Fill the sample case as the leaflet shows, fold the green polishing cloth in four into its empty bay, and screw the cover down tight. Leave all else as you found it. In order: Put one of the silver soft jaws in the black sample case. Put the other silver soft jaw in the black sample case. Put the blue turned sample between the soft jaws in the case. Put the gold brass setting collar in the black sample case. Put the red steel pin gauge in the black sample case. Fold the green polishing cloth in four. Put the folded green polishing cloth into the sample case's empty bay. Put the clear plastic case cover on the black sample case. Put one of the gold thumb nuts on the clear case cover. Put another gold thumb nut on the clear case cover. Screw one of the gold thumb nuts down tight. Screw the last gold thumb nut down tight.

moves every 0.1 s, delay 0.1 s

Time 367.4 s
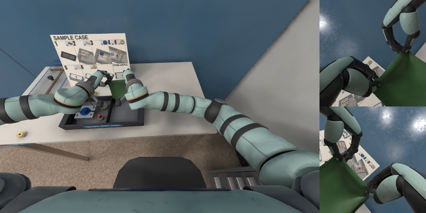C557 R465590352477578558473438573000t514537602i517549605m504548605e555584303 L440591348515577561484563424000t514463602i518450605m504451604e373547263 E500552

R503509505 L502508503
R502511502e503500501 L501510501
R501511499 L500510499
R501511499 L500511499e502507503
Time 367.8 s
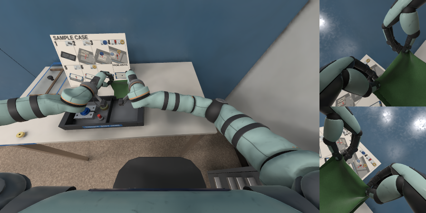C557 R465595355477578558473438573000t514537602i517549605m504548605e556584303 L440594351514577562484563424000t514463602i518450605m504451604e373551265 E500552

R502512498 L500511498e502505503
R502510495 L501508494e500505499
R502507491 L502506490
R502504488 L502504488
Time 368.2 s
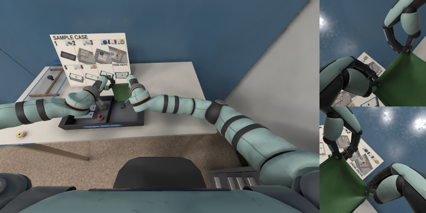C557 R465600355477578558473438573000t514537602i517549605m504548605e556586302 L440600350515577562484563424000t514463602i518450605m504451604e374553265 E500552

R502502487 L501502487
R502502487 L501502487
R502502487 L501502488
R502503487 L501502488
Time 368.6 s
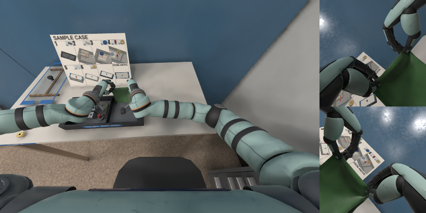C557 R466602350477578558473438573000t514537602i517549605m504548605e557590300 L441602345514577562484563424000t514463602i518450605m504451604e373554263 E500552

R502504487 L501503487
R501504488499500500500e500504497 L501505488499500500500
R501505489498500500500e500503498 L502505490498500500500
R502506490498500500500 L501506490498500500500
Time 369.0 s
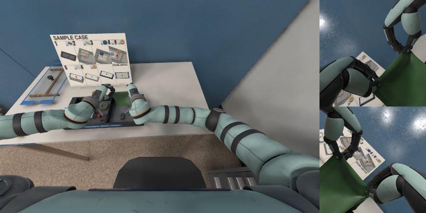C557 R466605344477579557473438574000t514537602i517549605m504548605e557593298 L441604340514578561484563424000t514463602i518450605m504451604e372555261 E500552

R502506490497500500500 L501506490498500500500
R502505490 L501506490498500500500
R502506490498500500500 L501507490497500500500
R502506489498500500500 L502506489
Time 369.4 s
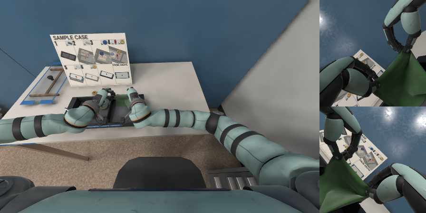C557 R466608340477581555473441576000t514537602i517549605m504548605e557595295 L441608336515580559484560422000t514463602i518450605m504451604e372556259 E500552

R501506489498500500500 L502505489498500500500
R501506490498500500500 L501505490498500500500
R501504492498500500500 L501504492498500500500
R501502495 Le500497502
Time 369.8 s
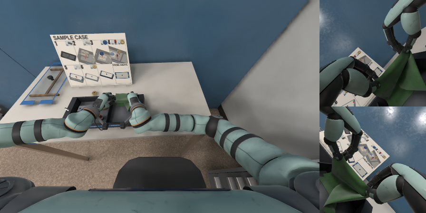C557 R466611336477582552473443578000t514537602i517549605m504548605e557598293 L441611332515582556484558420000t514463602i518450605m504451604e371557258 E500552

L501499498
hold
hold
hold
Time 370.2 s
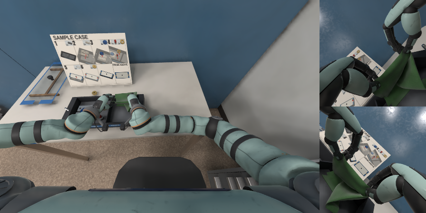C557 R466612335477583551473444578000t514537602i517549605m504548605e557599292 L441612331515582555484557419000t514463602i518450605m504451604e371556258 E500552

R501493501 L501493501
R501487504501500500500e500492507 L501488503501500500500
R502484506502500500500 L501484505502500500500
R502483507 L502482507502500500500
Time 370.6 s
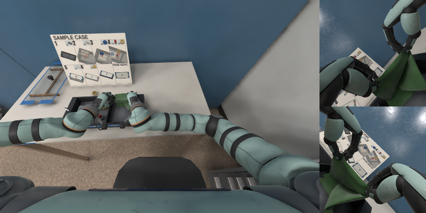C557 R467609336477582552473443578000t514537602i517549605m504548605e557597294 L441609332515582556484557420000t514463602i518450605m504451604e371555259 E500552

R502481507502500501500 L502481507502500500500
R501480507 L501482507502500500500
R500480508502500500500 L501482507502500500500
R500481508502500500500e498489508 L501482509502500500500
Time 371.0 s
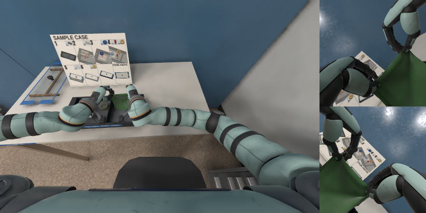C557 R466601340477581554473441576000t514537602i517549605m504548605e557595296 L441601336515580558484560421000t514463602i518450605m504451604e371551259 E500552

R500483509502500500500e498488509 L501483510502500500500
R499485511502500500500 L500484511502500500500
R499485512 L499484512502500501500
R500485512501500501500 L500484513
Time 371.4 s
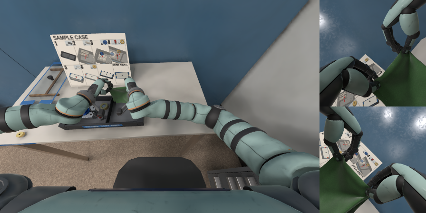C557 R466594345477580556473440575000t514537602i517549605m504548605e556590299 L441594341515579560484562423000t514463602i518450605m504451604e372548260 E500552

R501486513502500501500 L501485514501500500500
R501487514502500500500 L501486514502500500500
R501488515 L500488514
R501490516501500500500e500486508 L500490515501500500500
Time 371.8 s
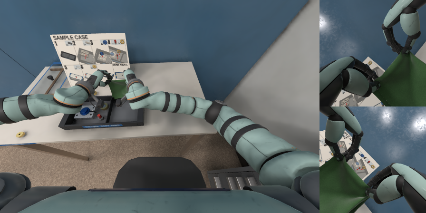C557 R465589352477579557473438574000t514537602i517549605m504548605e555586302 L441589348514578561484563424000t514463602i518450605m504451604e372546263 E500552

R501493517e501486508 L500493516
R501497518 L500497516
R501498518 L500498517e505502511
R501498517 L500499517e505502511
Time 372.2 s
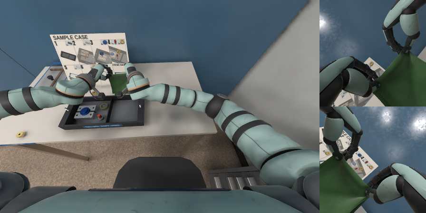C557 R465587360477578558473438573000t514537602i517549605m504548605e555580305 L440587355515578561484563424000t514463602i518450605m504451604e374547266 E500552

R501498517 L500499517e505504511
R501499517 L501501517e506505512
R501501517 L501502517
R501504515 L502504516
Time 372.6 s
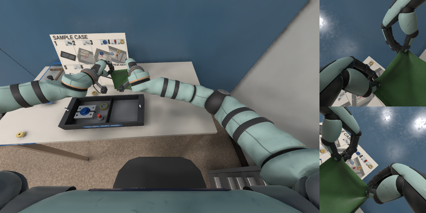C557 R465587368477578558473438573000t514537602i517549605m504548605e554577307 L440588364515577562484563424000t514463602i518450605m504451604e376548271 E500552

R501510510 L501509511
R501514505 L500513505
R500515501 L501514502
R500515499 L501513500
